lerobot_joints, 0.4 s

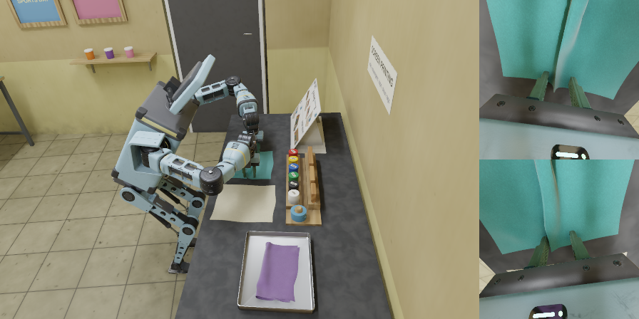R joints 116 30 -84 103 84 -94 -17, 501 -110 14, 0 0 -100, 100 0 0, 40. L joints 134 28 -107 102 -83 76 -19, 506 105 14, 0 -1 -100, -100 0 0, 39. Torso joints 307. Base. Camera 707 -1500 1112, -14 80 -58, 99 12 -9
{"right_j1.pos": 115.7, "right_j2.pos": 30.3, "right_j3.pos": -83.6, "right_j4.pos": 103.3, "right_j5.pos": 84.0, "right_j6.pos": -93.6, "right_j7.pos": -17.3, "right_grip.pos": 37, "left_j1.pos": 134.4, "left_j2.pos": 27.8, "left_j3.pos": -107.3, "left_j4.pos": 101.8, "left_j5.pos": -82.7, "left_j6.pos": 75.8, "left_j7.pos": -18.5, "left_grip.pos": 36, "t1.pos": 307.5, "forward.pos": 0.0, "left.pos": 0.0, "turn_left.pos": 0.0}

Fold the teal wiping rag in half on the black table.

{"right_j1.pos": 115.5, "right_j2.pos": 30.2, "right_j3.pos": -84.0, "right_j4.pos": 103.1, "right_j5.pos": 83.6, "right_j6.pos": -93.6, "right_j7.pos": -17.5, "right_grip.pos": 30, "left_j1.pos": 134.2, "left_j2.pos": 27.5, "left_j3.pos": -107.7, "left_j4.pos": 101.7, "left_j5.pos": -83.1, "left_j6.pos": 75.9, "left_j7.pos": -18.4, "left_grip.pos": 30, "t1.pos": 307.2, "forward.pos": 0.0, "left.pos": -0.2, "turn_left.pos": 0.0}
